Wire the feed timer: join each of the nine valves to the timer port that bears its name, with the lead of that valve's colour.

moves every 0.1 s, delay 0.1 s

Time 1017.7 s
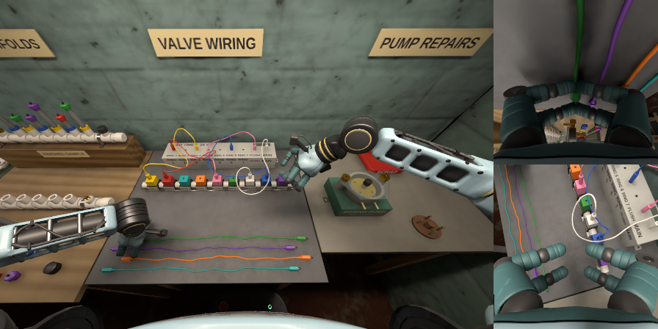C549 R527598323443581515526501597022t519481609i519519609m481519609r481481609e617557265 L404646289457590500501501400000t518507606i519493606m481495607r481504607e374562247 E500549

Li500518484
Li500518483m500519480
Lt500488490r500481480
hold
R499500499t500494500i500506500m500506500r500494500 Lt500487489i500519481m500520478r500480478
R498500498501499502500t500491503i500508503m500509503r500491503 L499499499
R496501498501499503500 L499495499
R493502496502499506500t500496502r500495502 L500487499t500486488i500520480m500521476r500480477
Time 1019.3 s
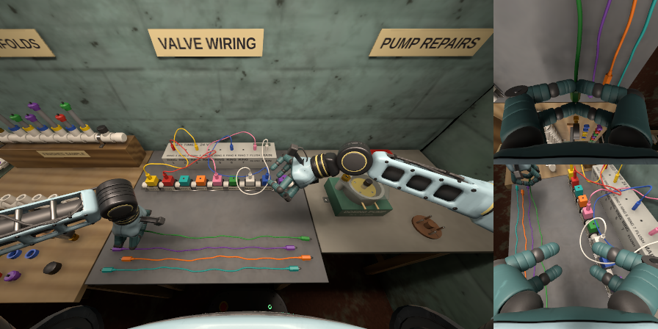C549 R516601318422560518523501597039t519473612i519528612m481527612r481473612e619562261 L414632291477597499499499400000t518507607i519493607m481495608r481504608e373556242 E500549

R480505491504499517500 L534486510498502475500i500520479
R480505491504499517500 L534486511498502475500t500486487m500521477r500480477
R480505491504499517500 L534486510498502475500i500520478m500521476r500479477
R481505491504499516500 L534486510499502475500
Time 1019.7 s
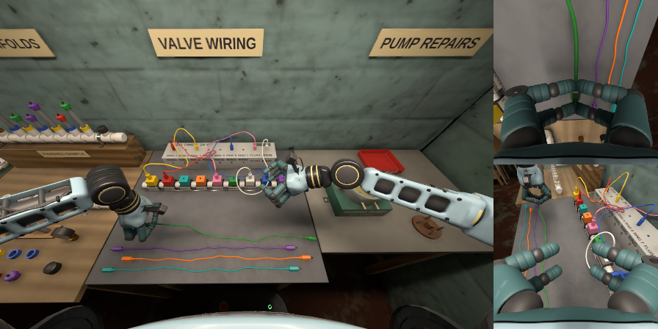C549 R509602316412543519522501598039t519473612i519528612m481527612r481473612e618567259 L425627295504600497496497400000t518507607i519493607m481495608r481504608e373555242 E500549

R480505491504499516500 L534487510499502475500t500485486i500521477m500522475r500479476
R480505491504500516500 L534487510498502475500i500521476m500522474r500478475
R480505491504500517500 L534487510498502475500
R480506491504500517500e487538490 L534487511498502475500
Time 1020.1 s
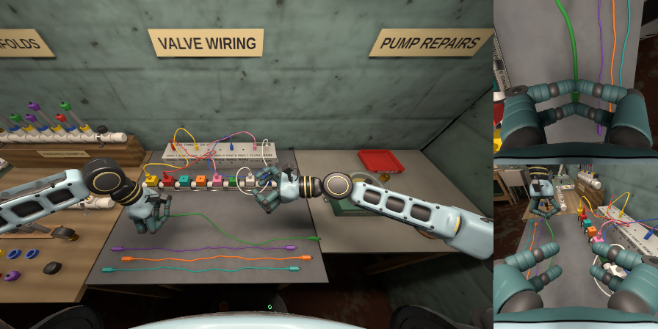C549 R502603313406526520521501598039t519473612i519528612m481527612r481473612e616576258 L437623298531595494493496400000t518506607i519493607m481495608r481504608e373555243 E500549

R480506491504499516500e483542488 L534487511499502475500
R480505492504499515500e481541488 L534487510499502475500
R480504493504500514500e479539488 L534487510498502475500
R479503494503500512500e479533491 L534487510498502475500e504505515
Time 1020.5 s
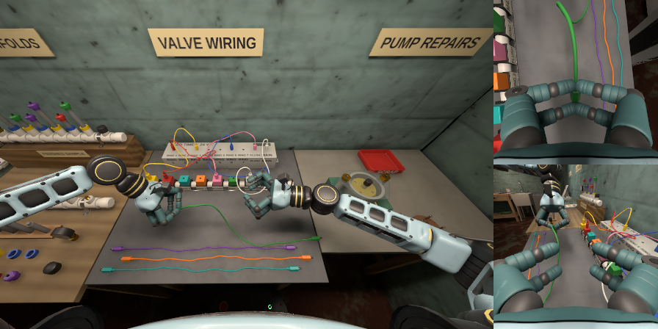C549 R496605311402509519520500598039t519473612i519528612m481527612r481473612e610589254 L448618302555583491489497401000t518506607i519493607m481495608r481504608e374557246 E500549

R479503495502500509500e479527495 L535488510498502475500
R478502496502500506500 L535488510499502475500
R479501497 L534488510499502476500
R481500497 L533488510499502477500
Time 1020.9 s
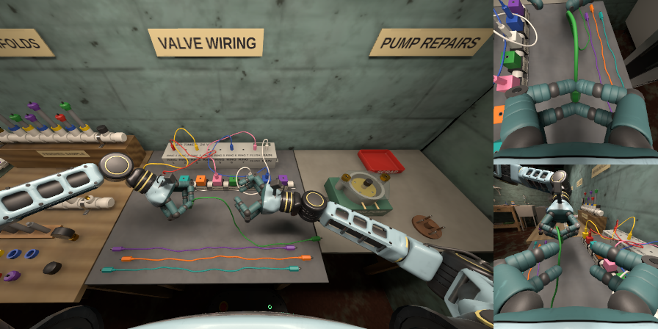C549 R488605309402500520520500598039t519473612i519528612m481527612r481473612e604597253 L460614305575565488486498401000t518506607i519493607m481495608r481504608e376559251 E500549

R483499498 L530489509499502478500
R487499498 L525491507499501482500
R491499499 L519494505499501487500
L512496502499500492500i500521477m500521475r500479476
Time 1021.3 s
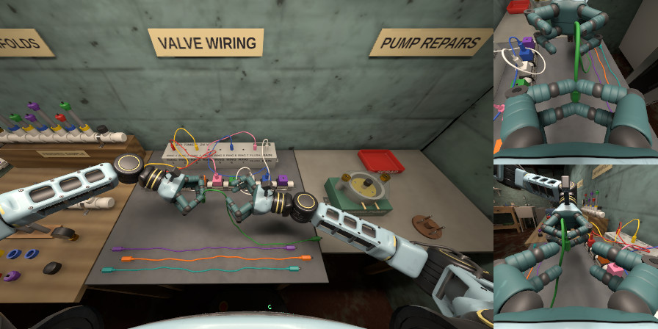C549 R484605309402500520520499598039t519473612i519528612m481527612r481473612e601598256 L469611308587548486484500401000t518506607i519493607m481495608r481504608e378564256 E500549

R498499499 Lt500488489i500518482m500519480r500481481
Lt500489491i500517484m500517483r500483483
L501499499
hold
hold
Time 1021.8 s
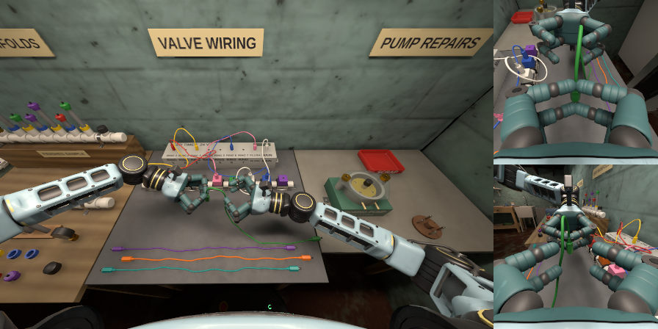C549 R483605309402500520520499598039t519473612i519528612m481527612r481473612e601598256 L470610308588544485484500401000t518507607i519493607m481495608r481504608e379565257 E500549

R495504499500500502500t500508497i500492497m500492497r500508497
R488509499501500504500t500506497i500491496m500491496r500509496
R478515499501501507500t500502498i500498498m500498498r500502498
R470520499502501508500t500503499i500496499m500497499r500503499
R467522499502501509500t500507496i500490495m500490495r500510495
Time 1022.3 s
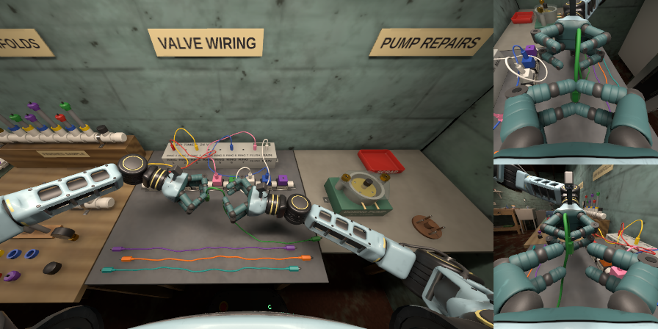C549 R478608309402495520520500598028t518478609i519522609m481522609r481479609e593605253 L470610308588544485484500401000t518507607i519493607m481495608r481504608e378565257 E500549

R467521499501501507500t500503500i500497500m500497500r500503500
R471516499501501505500t500505497i500491495m500491495r500509495
R476511499t500498502i500503502m500503502r500497502
R483507499
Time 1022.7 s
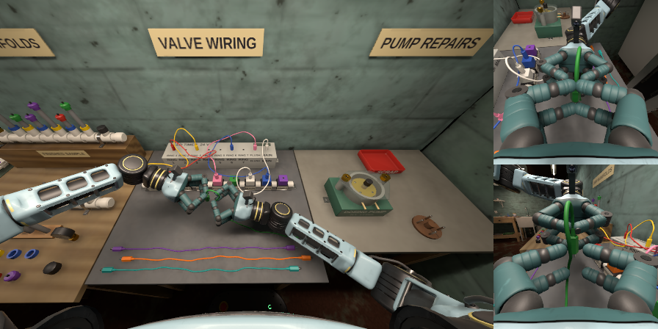C549 R468615309403487520520500598015t518483607i519515606m481515606r481486606e580613250 L470610308588544485484500401000t518507607i519493607m481495608r481504608e379565257 E500549

R489504499i500505503e491502505
R495502499500500500500r500497502
hold
hold
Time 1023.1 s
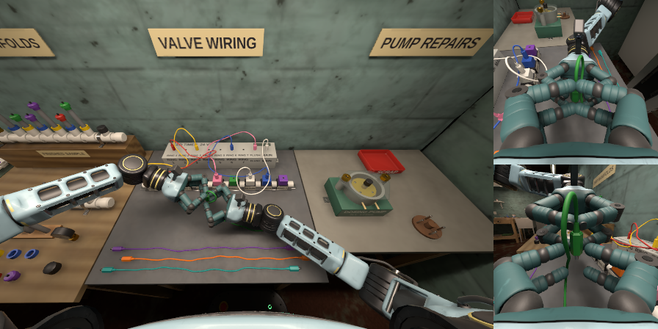C549 R464616309403487520521500598022t518481609i519519609m481518609r481482608e578613251 L470610308588544485484500401000t518507607i519493607m481495608r481504608e379565257 E500549

hold
Rt500503500i500496500m500497500r500503500
Rt500505500i500495500m500495500r500505500
Ri500495500
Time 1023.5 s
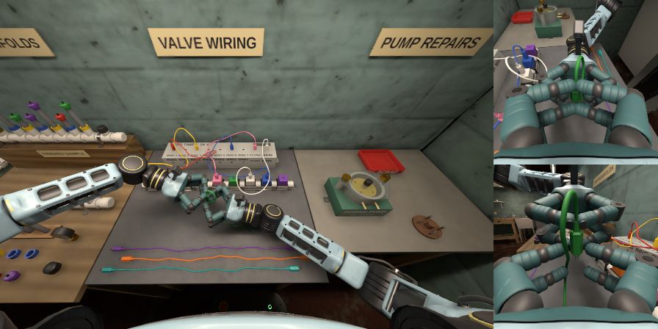C549 R464616309403487520521500598019t518482609i519517609m481518609r481482609e578613251 L470610308588544485484500401000t518507607i519493607m481495608r481504608e379565257 E500549

Rt500505500i500495500m500495500r500505500
Rt500505500i500501500m500495500r500505500
Rt500503500
Rt500499500m500495501r500505501
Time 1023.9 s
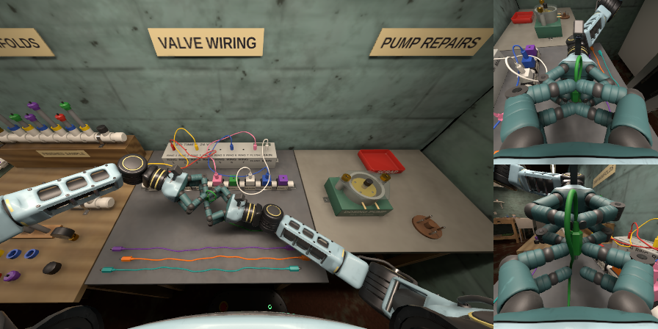C549 R464616309403487520521500598012t518487609i519515610m481512609r481488609e578613251 L470610308588544485484500401000t518507607i519493607m481495608r481504608e379565257 E500549

Ri500500499m500495500r500504500
Rm500495500r500505500
Rm500495500r500505500
Rm500495500r500505500
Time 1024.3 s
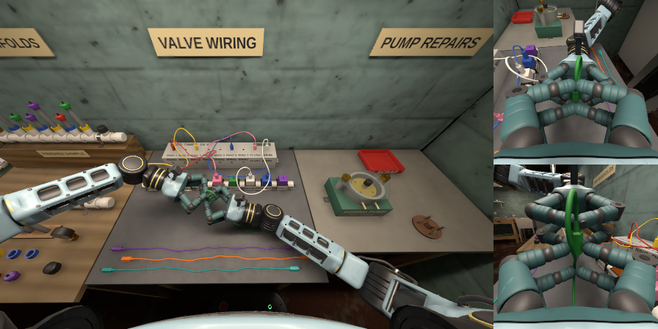C549 R464616309403487520521500598014t518486609i519516609m481507609r481493609e578613251 L470610308588544485484500401000t518507607i519493607m481495608r481504608e379565257 E500549

Rm500495500r500505500
Rm500494499r500506499
Rt500506496i500491495m500490492r500510492
Rt500513490i500481485m500481480r500519480
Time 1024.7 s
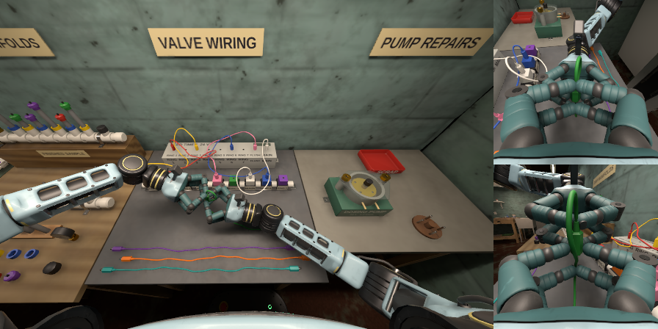C549 R464616309403487520521500598014t518486609i519516609m481506612r481494612e578613251 L470610308588544485484500401000t518507607i519493607m481495608r481504608e379565257 E500549

Rt500518483i500475474m500475466r500524467
Rt500515487i500479479m500476469r500524470
R500499499t500513489i500481482m500476471r500523472 Lm500518482
Lm500518483
Ri500480481m500476470r500524471
Rm500476469 Lt500488490i500518483m500518482r500482482
hold
Rt500514488i500479480m500475468r500524469 Lt500487488i500520480m500520479r500480479
Lt500488489i500518481m500519480r500481480
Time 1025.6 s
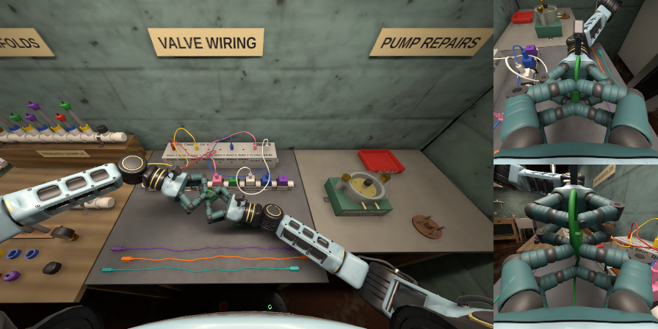C549 R464616309403487520521500598003t519491606i519510606m481505611r481495610e578613251 L470610308588544485484500401000t518507607i519493607m481495608r481504608e379564257 E500549

Lt500495495i500510490m500510490r500491490
Ri500479478m500475467r500525468 Lt500506500i500496499m500494499r500506499
Lt500512501i500488501m500486501r500514501
Lt500513502i500486502
Lm500490502r500510502
Lt500503501i500495501r500505501
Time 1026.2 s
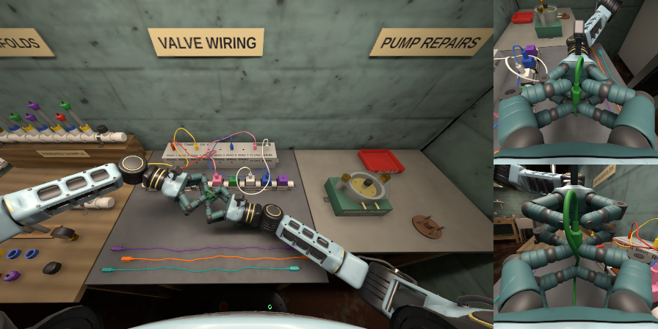C549 R464616309403487520521500598003t519491606i519510606m481505611r481495610e578613251 L470610308588544485484500401019t518518608i519483608m481484608r481516608e379565257 E500549

Li500499500
Lt500499500i500501500
hold
hold
hold
L501500499
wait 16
L501500499500499502500
L500500499500498505500
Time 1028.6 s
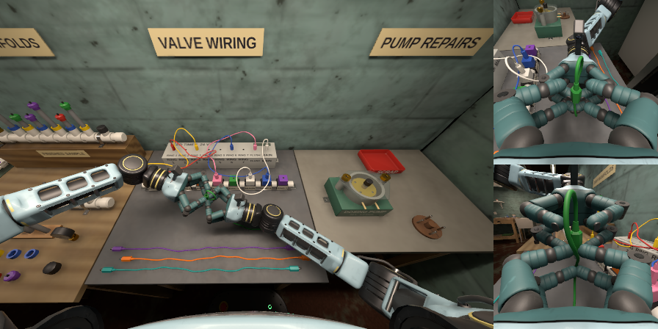C549 R464616309403487520521500598003t519491606i519510606m481505611r481495610e578613251 L470610308588544485484500401022t518519609i519481609m481481609r481519609e379565257 E500549

L499499498500495511500
L499498498500493516500
L498498498500491519500
L498498498500489521500
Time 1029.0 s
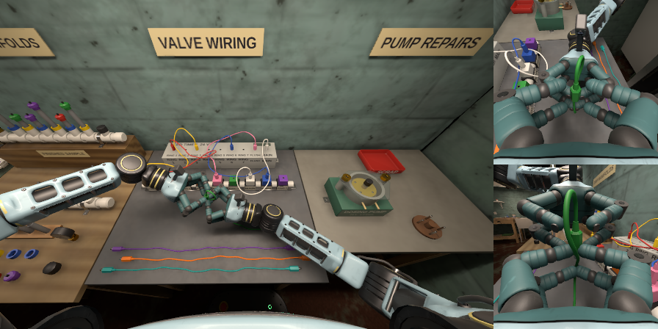C549 R464616309403487520521500598003t519491606i519510606m481505611r481495610e578613251 L470611308583555490489498401022t518519609i519481609m481481609r481519609e378562256 E500549

L497498498500489522500
L498498498501489522500
L497498499501489522500
L498498499500489523500
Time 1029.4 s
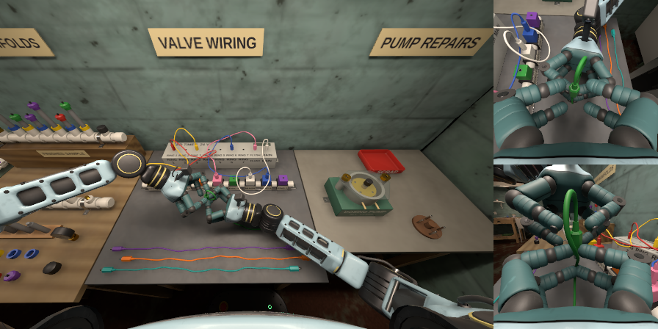C549 R464616309403487520521500598003t519491606i519510606m481505611r481495610e578613251 L468611308568573499502497400022t518519609i519481609m481481609r481519609e377558256 E500549

L498498499500488523500e506489516
L498498499500488523500
L497499499501488522500
L497501499500489522500
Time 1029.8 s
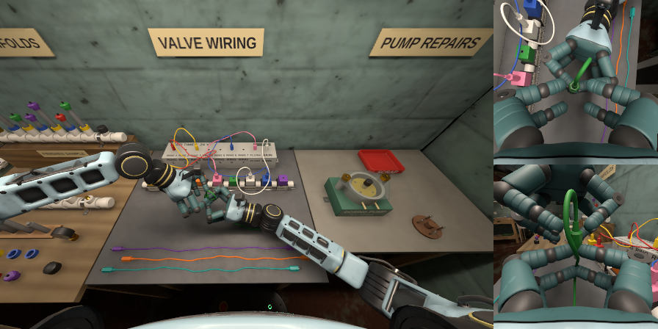C549 R464616309403487520521500598003t519491606i519510606m481505611r481495610e577613251 L467611308547588506515499401022t518519609i519481609m481481609r481519609e379555261 E500549

L497502499500489522500
L498502498500489521500
L499502498501491518500
L499501499501493514500
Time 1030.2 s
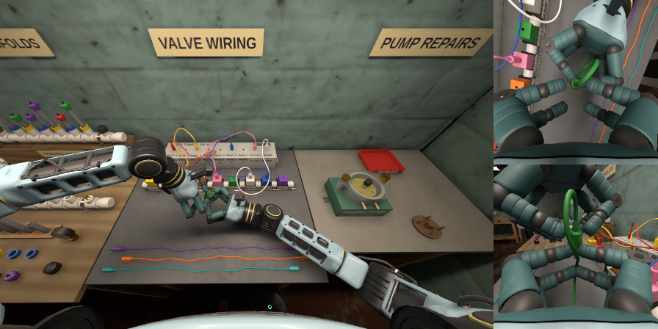C549 R464616309403487520521500598003t519491606i519510606m481505611r481495610e577613251 L465612308525596510526503404022t518519609i519481609m481481609r481519609e384554269 E500549

hold
L500500499
hold
hold
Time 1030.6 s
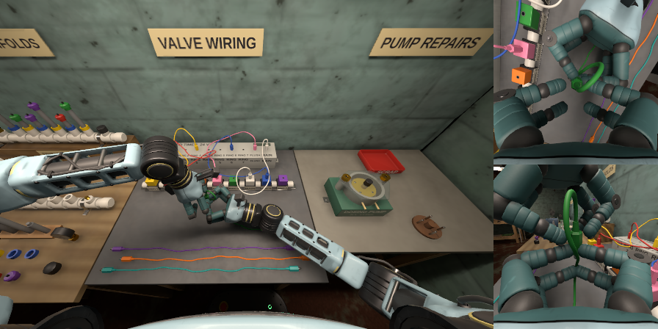C549 R464616309403487520521500598003t519491606i519510606m481505611r481495610e577613251 L465612308515598512531507405022t518519609i519481609m481481609r481519609e386553272 E500549

hold
hold
L501499498500499501500
L502498498499497501500
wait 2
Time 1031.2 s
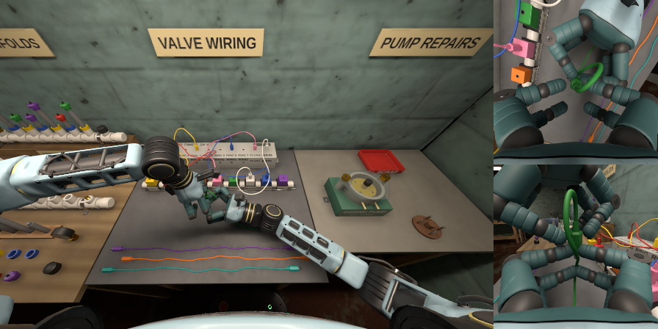C549 R464616309403487520521500598003t519491606i519510606m481505611r481495610e577613251 L465612308514598511532506405022t518519609i519481609m481481609r481519609e387553273 E500549

hold
hold
hold
Lt500495500i500505500m500505500r500495500
hold
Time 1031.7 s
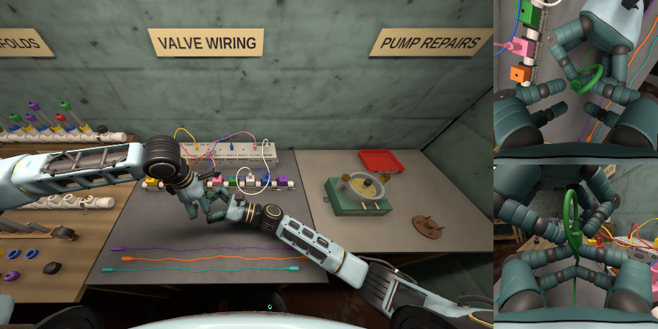C549 R464616309403487520521500598003t519491606i519510606m481505611r481495610e577613251 L465612308514598511533506406021t518518609i519482609m481482609r481518609e387553273 E500549

Lt500495500m500505500r500495500
Lt500495500i500505500m500505500r500495500
Lt500495500i500505500m500505500r500495500
Lt500500501i500502500m500505500r500495500
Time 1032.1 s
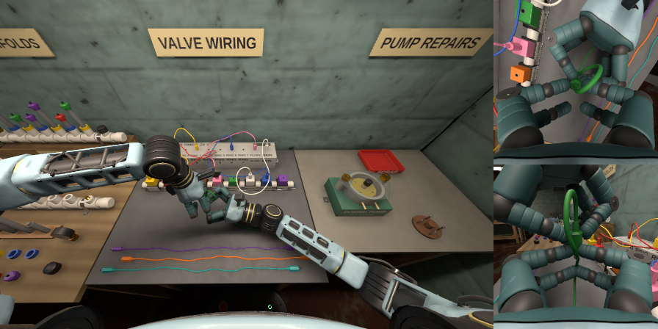C549 R464616309403487520521500598003t519491606i519510606m481505611r481495610e577613251 L465612308514598511533506406010t519513609i519487609m481488609r481512609e387553273 E500549

Lt500501500i500499500m500505500r500495500
Lm500505500r500495500
Lm500505500r500495500
Lt500494496i500509495m500506495r500494495
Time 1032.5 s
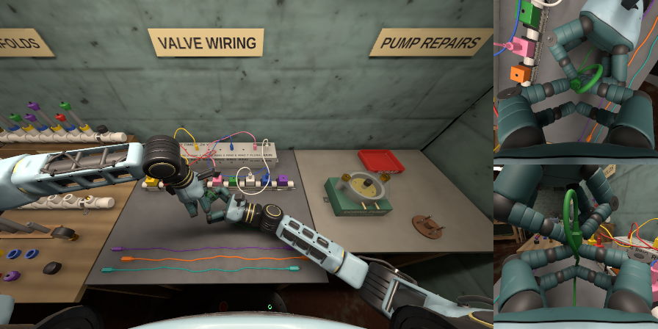C549 R464616309403487520521500598003t519491606i519510606m481505611r481495610e577613251 L465612308514598511533506406012t519514610i519486609m481493609r481507609e387553273 E500549

Lt500487490i500519485m500515485r500485485
Lt500483483i500524474m500521474r500479474
Lt500483484i500524474m500521475
Lr500480476
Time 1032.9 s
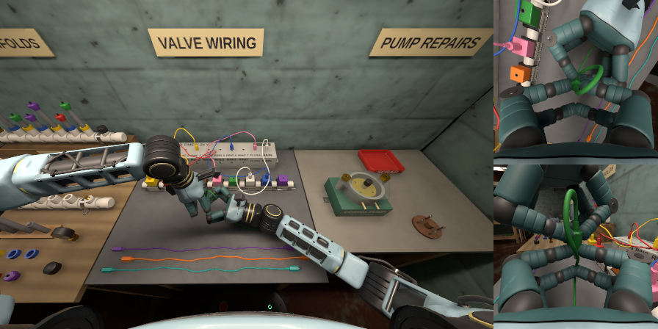C549 R464616309403487520521500598003t519491606i519510606m481505611r481495610e577613251 L465612308514598511533506406006t519511607i519489608m481496606r481505606e387553273 E500549

Lm500520477r500480478
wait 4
L501498498
hold
hold
hold
Rt500515487
Rt500512490i500482483m500478473r500521474
Rt500501498i500495495m500493489r500506490 L501498499
Rt500487504i500511504m500514499r500485500
Rt500483505i500517505m500522501r500478502
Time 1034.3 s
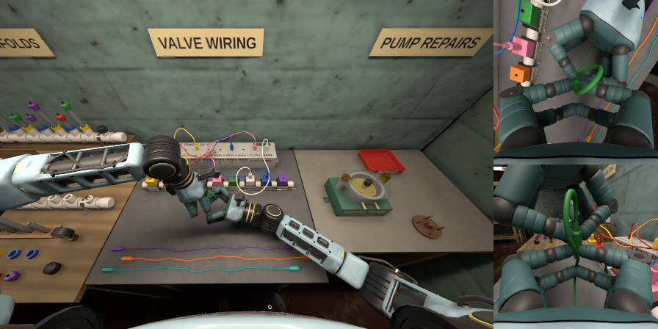C549 R464616309403487520521500598004t519489606i519510606m481506609r481495609e578613251 L465612307514598511533506406005t519511607i519489608m481496606r481505606e387553273 E500549

Rt500482505i500520506m500522503r500477503
Rt500491502i500513503m500514502r500486502
Ri500505501
Rt500500499m500502500r500499500
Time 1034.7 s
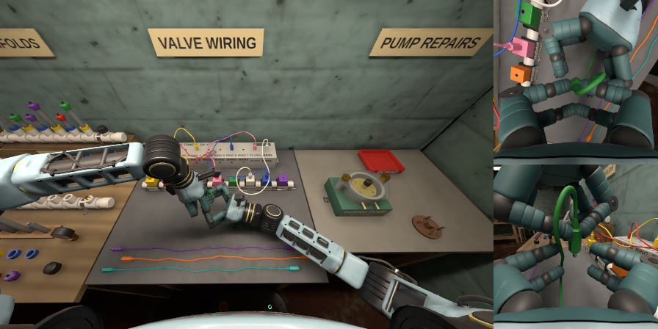C549 R464616309403487520521500598038t519473611i519527611m481526611r481473611e577613251 L465612307514598511533506406005t519511607i519489608m481496606r481505606e387553273 E500549

Rt500501500i500499500
Rt500500501i500499500
Rt500500501i500499500
Ri500501500 Lt500484487i500523474
R503499499i500501500
R505500498t500500499
R512499498 L501499499
R520497497
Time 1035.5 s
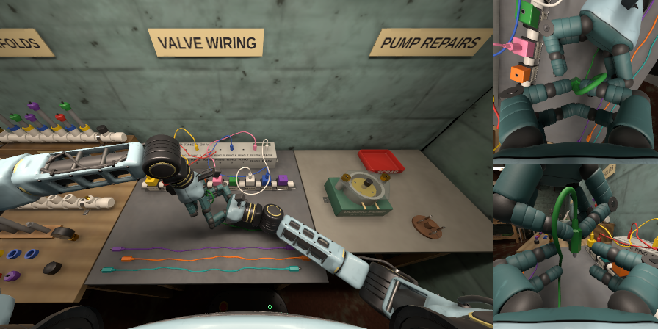C549 R465616309403487520521500598037t519473611i519527611m481527611r481473611e579613251 L465612307514598511533506406005t519511607i519489608m481496606r481505606e387553273 E500549

R532492498 L501498500
R542485499 L500497501500499500500
R548480499500500498500 L499493507501495499500
R550477498500499495500e548473498 L497489515501491499500
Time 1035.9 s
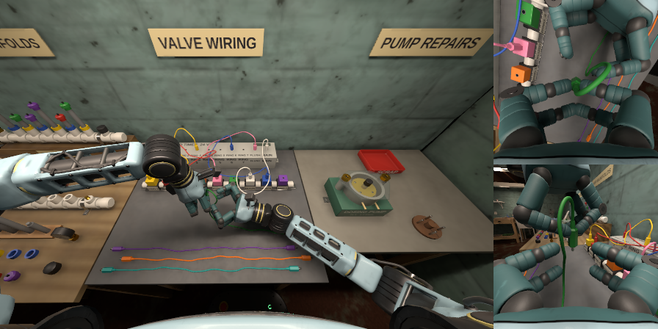C549 R475613309403487521521500598037t519473611i519527611m481527611r481473611e588610248 L465611308514598511533506406005t519511607i519489608m481496606r481505606e387553273 E500549

R546480496499499491500e551464505 L494483524501486498500
R539485495499498486500e551455513 L492477533501482498500
R532490493498498481500e548447519 L491473539501478497500
R528494491498498478500e544439523 L490470543501477497500
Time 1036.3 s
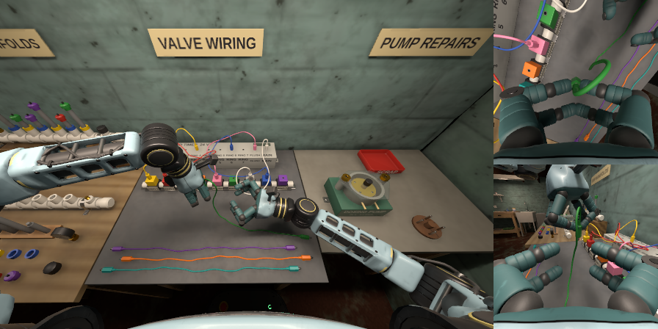C549 R489608308402499519519498598037t519473611i519527611m481527611r481473611e605597251 L463606316514598514548506412005t519511607i519489608m481496606r481505606e387551274 E500549

R526496491498498476500e537434525 L490473545501477497500
R526497491498499475500 L489479546501477497500
R526497492497499475500 L490490549502479497500
R526497492497499475500 L489502553502481497500
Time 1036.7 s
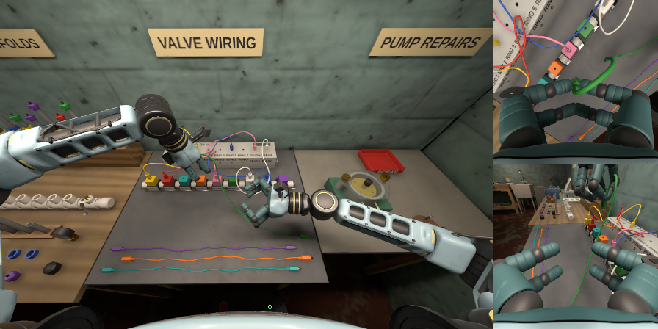C549 R497607305405525517517496598037t519473611i519527611m481527611r481473611e616575258 L460598331513598518569504428005t519511607i519489608m481496606r481504606e391549277 E500549

R526497492497499475500 L489513556502482498500
R525498492497498474500 L489520558502484498500e522505521
R525498492497498474500 L490525559502485498500e526506522
R525498492498499474500 L490527559502485498500
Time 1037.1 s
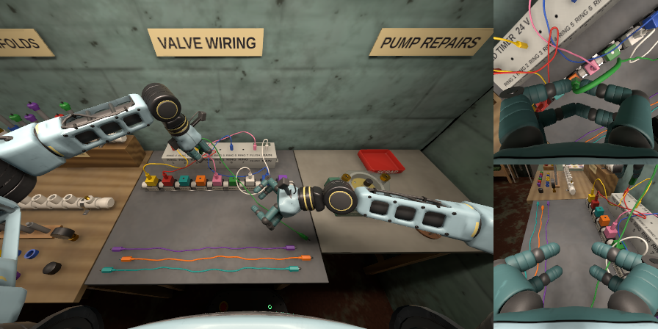C549 R506607302415550515514495599037t519473611i519527611m481527611r481473611e619562259 L456602349512597521582502443005t519511607i519489608m481496606r481504606e398551283 E500549

R524499493498499474500 L490529555502486499500
R524499494498499474500 L492530548502488499500
R523499494497498474500 L495531537502492499500
R522499495497498474500 L497531525502495500500
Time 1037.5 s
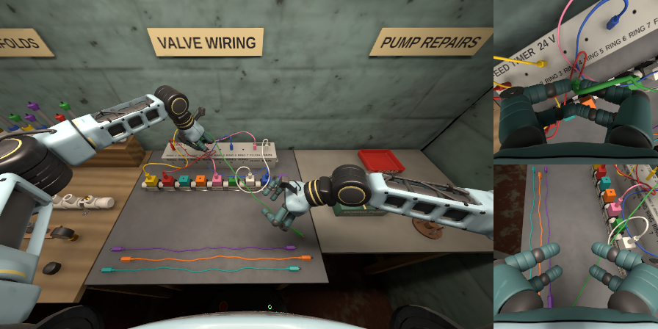C549 R514607300432572512511494599037t519473611i519527611m481527611r481473611e619557260 L453611367511597523589501455005t519511607i519489608m481496606r481504606e408554290 E500549

R522499495497498473500 L499528515502497500500i500523473r500480477
R521498494497498473500 L500523508
R521498492497498474500 L500516503
R521498491497498474500
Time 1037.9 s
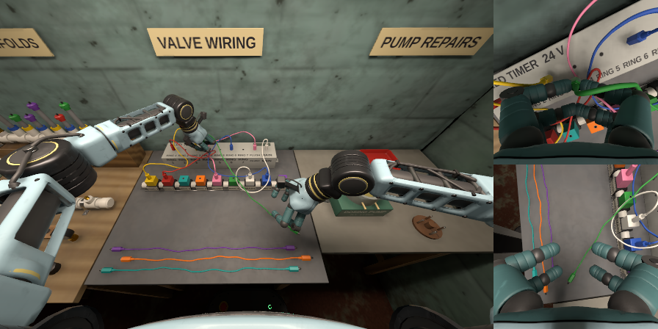C549 R522607299455589509508494599037t519473611i519527611m481527611r481473611e617554265 L453619372510596524591501459005t519511607i519489608m481496606r481504606e412558291 E500549

R522499490497498474500
R522499489497498474500 Lt500484485i500523474
R523499487497497474500
R523499486497497474500e482488523 Le502502501
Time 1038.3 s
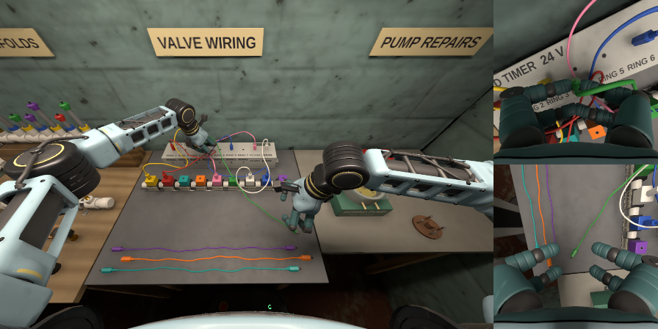C549 R530607296481598506505495600037t519473611i519527611m481527611r481473611e613551271 L453621373510596525591501459005t519511607i519489608m481496606r481504606e412559291 E500549

R523499486497498473500
R523499487497498473500
R522500488497498474500
R521500490497498476500
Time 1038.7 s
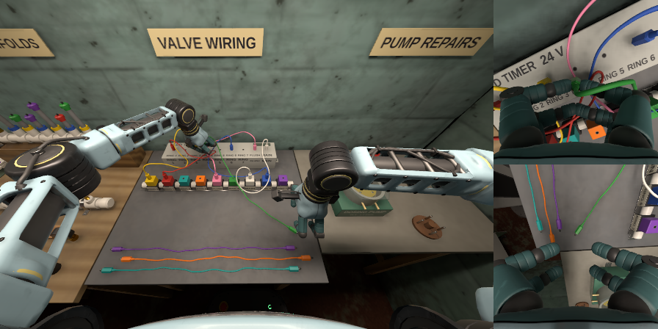C549 R538607292509600503502497600037t519473611i519527611m481527611r481473611e608548277 L453621373510596525591501459005t519511607i519489608m481496606r481504606e412559291 E500549

R518500491497498479500
R514500493497498483500e484492514
R509499495498499489500e488491510 Le502497502
hold
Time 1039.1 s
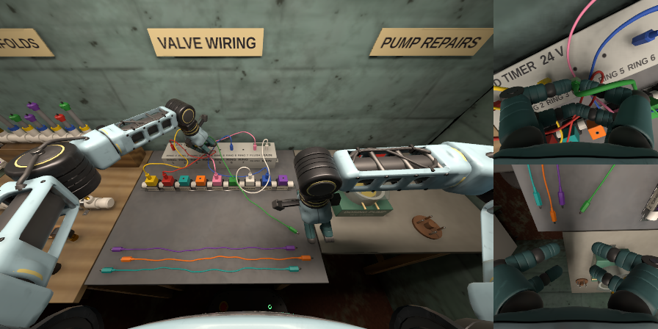C549 R545607289531595501500499600037t519473611i519527611m481527611r481473611e603546282 L453621373510596525591501459005t519511607i519489608m481496606r481504606e412559291 E500549

hold
R501500499500500499500
R500500499
hold
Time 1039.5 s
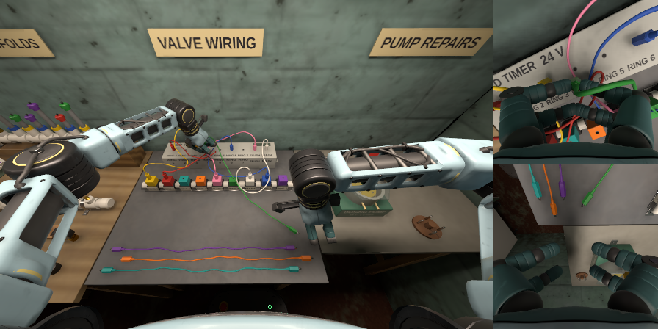C549 R545607289534594500499500600037t519473611i519527611m481527611r481473611e602545282 L453621373510596525591501459005t519511607i519489608m481496606r481504606e412558291 E500549

hold
hold
R499500498
L500500499
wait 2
R500500499
L500500499
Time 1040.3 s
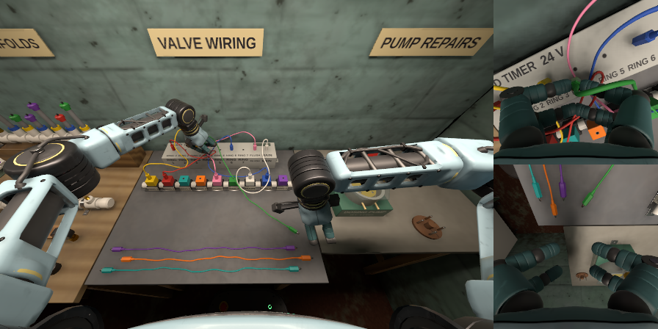C549 R545607289534594500499500600037t519473611i519527611m481527611r481473611e602545282 L453621373510596525591501459005t519511607i519489608m481496606r481504606e412558292 E500549

L501501502
L502502505
L504504509
L504506509
L502507507
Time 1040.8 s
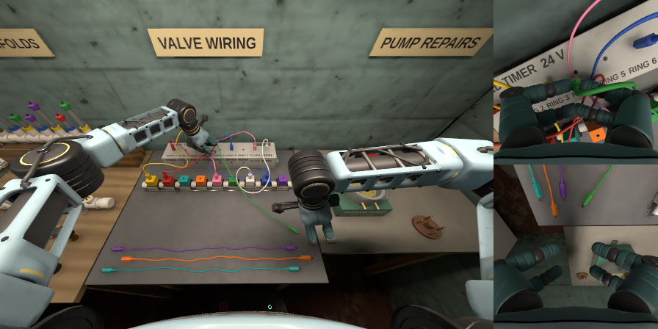C549 R545608289534594500499500600037t519473611i519527611m481527611r481473611e602545282 L454622375510596525591501459005t519511607i519489608m481496606r481504606e416559293 E500549

L498506504
L492504501
L488502500
L487501500
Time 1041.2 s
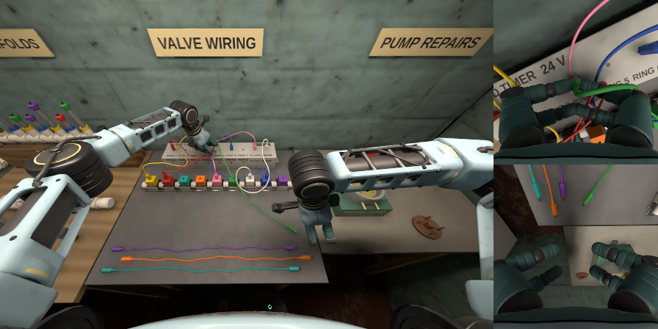C549 R545608289534594500499500600037t519473611i519527611m481527611r481473611e602545283 L453624377510596525591501459005t519511607i519489608m481496606r481504606e416560293 E500549

L490501499
L498501499
L506500499
L510500499
